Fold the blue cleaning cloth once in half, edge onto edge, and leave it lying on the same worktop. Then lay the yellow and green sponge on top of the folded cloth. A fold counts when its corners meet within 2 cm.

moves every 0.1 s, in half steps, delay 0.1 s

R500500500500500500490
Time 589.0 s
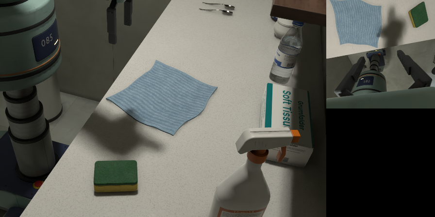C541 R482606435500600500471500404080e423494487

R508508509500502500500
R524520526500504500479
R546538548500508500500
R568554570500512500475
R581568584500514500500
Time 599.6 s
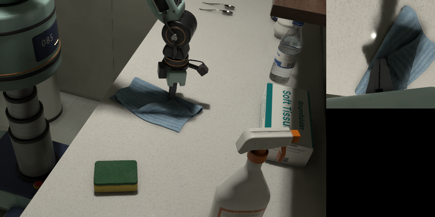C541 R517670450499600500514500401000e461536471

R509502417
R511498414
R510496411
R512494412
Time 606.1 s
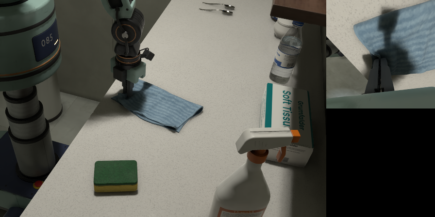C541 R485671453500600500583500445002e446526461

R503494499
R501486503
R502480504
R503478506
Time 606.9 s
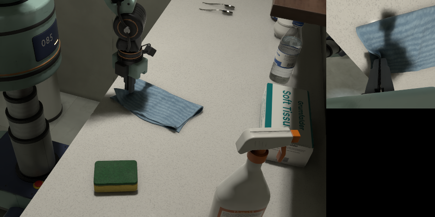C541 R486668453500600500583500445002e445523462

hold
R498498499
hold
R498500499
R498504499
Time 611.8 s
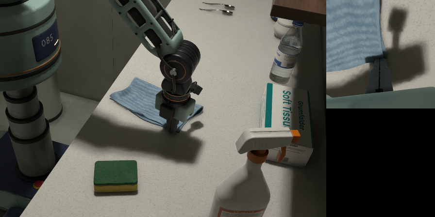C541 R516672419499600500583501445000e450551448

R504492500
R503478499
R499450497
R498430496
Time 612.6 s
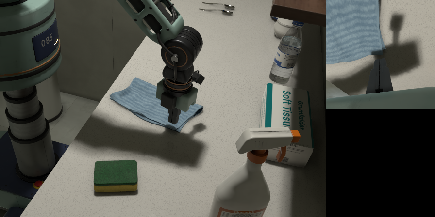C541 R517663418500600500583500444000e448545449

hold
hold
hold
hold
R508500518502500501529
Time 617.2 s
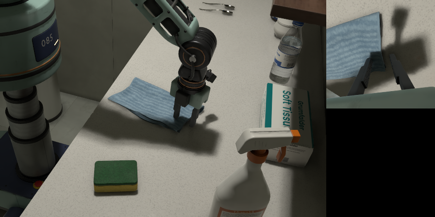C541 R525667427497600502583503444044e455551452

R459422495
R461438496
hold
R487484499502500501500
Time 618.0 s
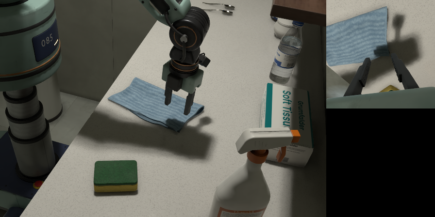C541 R519655426497600502583503444048e449540452

R500500500
R497492494498500499500
R489476482498502496500
R474464462496510495506
R455460437498522496500
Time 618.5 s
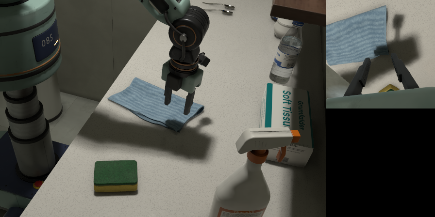C541 R518654425498600501583502444048e448539452

R441468418499534497513
R432480405499544497500
R428488401500548500508
R425494399500550500500
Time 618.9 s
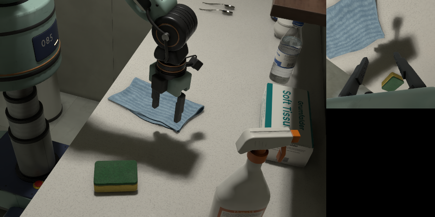C541 R509649411500600500570500429069e441535449

R425496399500550500507
R426498397500552500500
R426498397500552500504
R426498397500552500500
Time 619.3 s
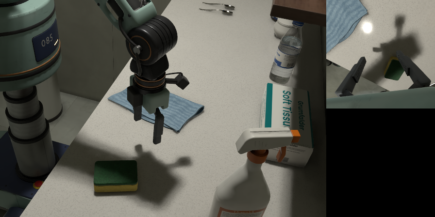C541 R499649398500600500552500415079e437536445

R430500402500552500500
R434504411500552500500
R445508427500550500500
R461518447500544500500
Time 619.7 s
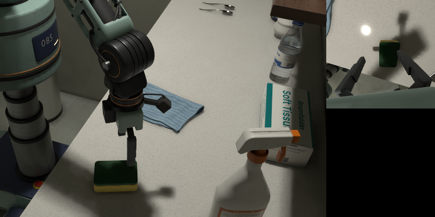C541 R489649384500600501527500404079e432538440

R476518465499536502500
hold
hold
R497502498
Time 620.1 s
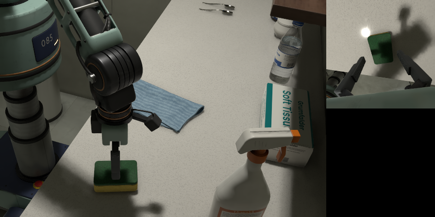C541 R485652378500600501510501400079e431542438

hold
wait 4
R499498502
hold
hold
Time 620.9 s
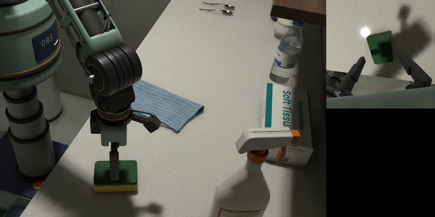C541 R484652378499600500509500400079e431542438

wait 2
R498518499
R498540499
R499562497
R501570498
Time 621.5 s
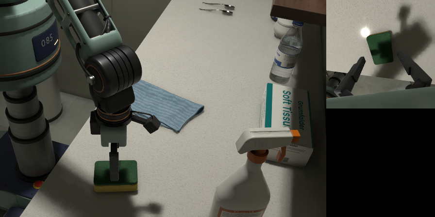C541 R484654378499600500509500400079e431543438

R500564500
R500550500
R499532502
hold
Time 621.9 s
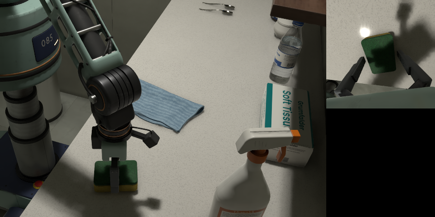C541 R484663378499600500509500400080e433549436

hold
R500500500499498497467
R500500500
hold
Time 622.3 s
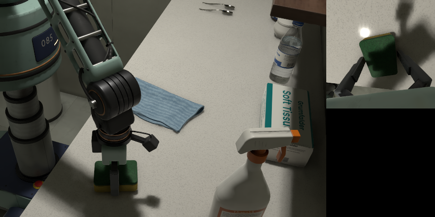C541 R484665378500600500509500400079e433550435

R499498502500500500500
R499498502
hold
R500498500
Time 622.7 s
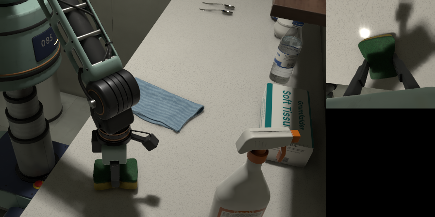C541 R485665378500600500510500400049e433550435

R498486499
R497470501
R500446507
R504432516
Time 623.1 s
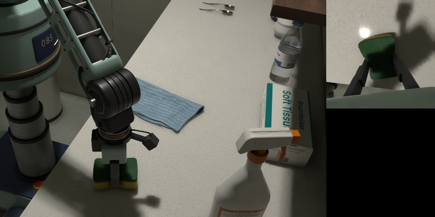C541 R484663378500600500509500400048e433548436

R504440516
R505462515
R502484508
hold
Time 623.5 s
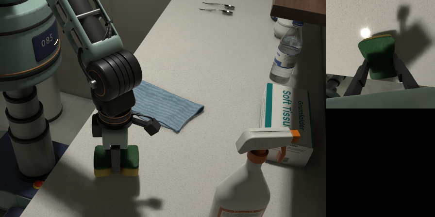C541 R485655380500600500509500400048e432542438

hold
hold
R504490521500508500500
R511482545500514500500
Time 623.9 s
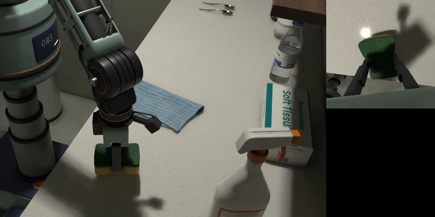C541 R485655380500600500509500400048e432542438

R522474582500524500500e512444539
R529474609500528500500
R534480626500532500500
R535488636500534500500
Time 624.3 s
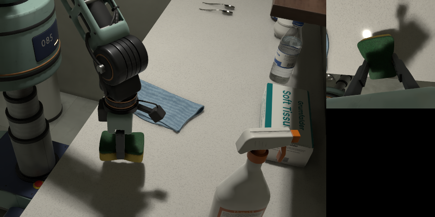C541 R488652389500600500500500400048e434536443

R536494638500534500500
R536498638500534500500
R536498638502534501500
R536498638502534501500
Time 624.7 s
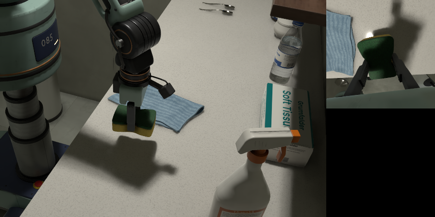C541 R493651409500600500483500401048e439527453

R536500638502534501500
R534506637500534500500
R531524626500534500500
R526546612500534500500
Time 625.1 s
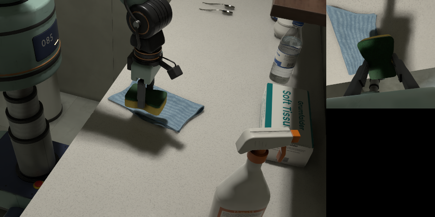C541 R499651430500600500466500406048e445521465

R519562580500532500500
R515572550500530500500
R508560526500522500500
R503542511500514500500
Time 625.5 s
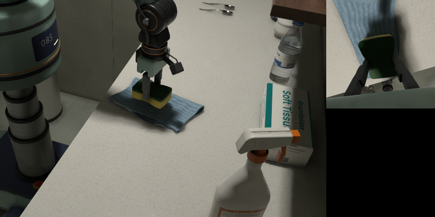C541 R502659444500600500450500413048e452523472

R501524505
R501512503
hold
hold
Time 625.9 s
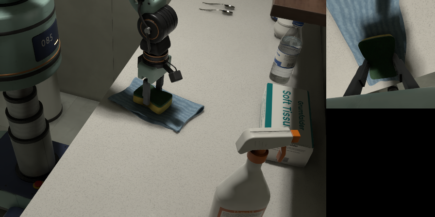C541 R503664445500600500445500417048e456527473

R498500499
hold
hold
hold
R498498499500500500526
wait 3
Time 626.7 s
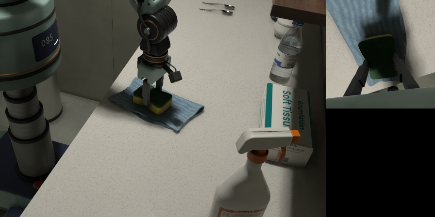C541 R503665445500600500445500417048e456527472

hold
hold
R500492500
R500476500
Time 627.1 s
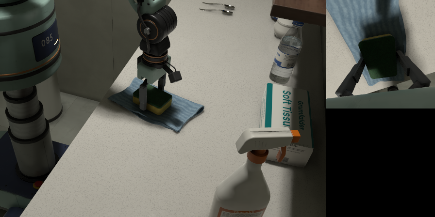C541 R503665445500600500445500417074e456527472

R499452502
R496424502
R493404505500500500504
R486392508
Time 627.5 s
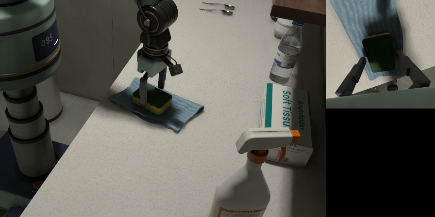C541 R503658445500600500445500417074e454523474

R479388513500500500506
R473390515
R471402518
R471418518
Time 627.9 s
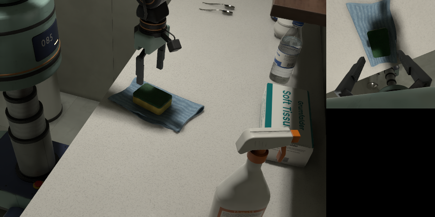C541 R499639447500600500445500417080e444510480

R478442515
R485464510
hold
hold
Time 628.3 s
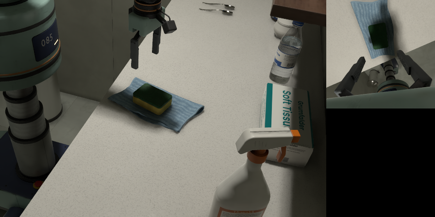C541 R496632449500600500445500417080e439505483

hold
hold
hold
hold
hold
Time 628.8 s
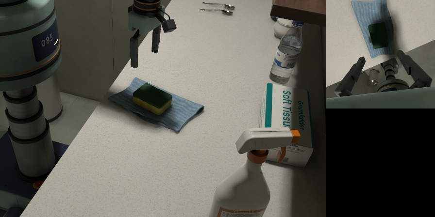C541 R496632449500600500445500417080e439505483

hold
hold
hold
hold
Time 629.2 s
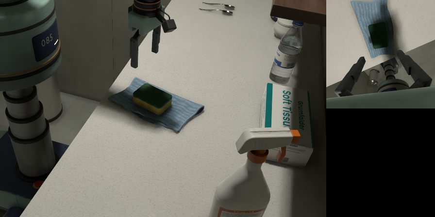C541 R496632449500600500445500417080e439505483

hold
hold
hold
hold
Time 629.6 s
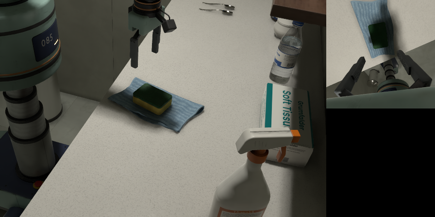C541 R496632449500600500445500417080e439505483

hold
hold
hold
hold
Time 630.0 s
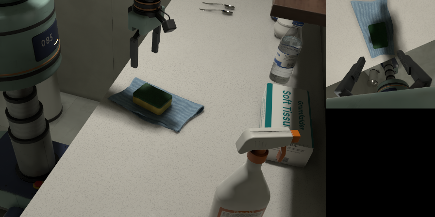C541 R496632449500600500445500417080e439505483

done
